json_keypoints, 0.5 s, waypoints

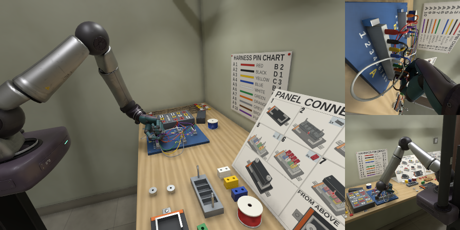R 487 150 54, 0 -79 -62, 100 0 0, 0, tips 14 41 104, 19 52 108, 7 43 68, -10 41 61, -22 40 55. Base. Camera 482 -495 405, 13 93 -35, 98 -18 -12
{"arm": {"points": [487.2, 244.1, 128.0, 477.2, 149.6, 53.9, 497.2, 149.6, 53.9], "thumb": [14.1, 41.1, 104.1], "index": [19.0, 52.2, 108.0], "middle": [6.5, 43.3, 68.0], "ring": [-10.0, 41.1, 60.5], "little": [-21.6, 40.3, 55.0]}, "base": [0.0, 0.0, 0.000]}

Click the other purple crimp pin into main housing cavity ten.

{"arm": {"points": [486.0, 245.0, 127.8, 473.1, 150.5, 53.9, 498.9, 150.5, 53.9], "thumb": [18.0, 32.0, 106.2], "index": [18.4, 61.8, 107.3], "middle": [6.6, 43.9, 73.2], "ring": [-10.0, 41.0, 65.9], "little": [-21.6, 40.3, 58.0]}}
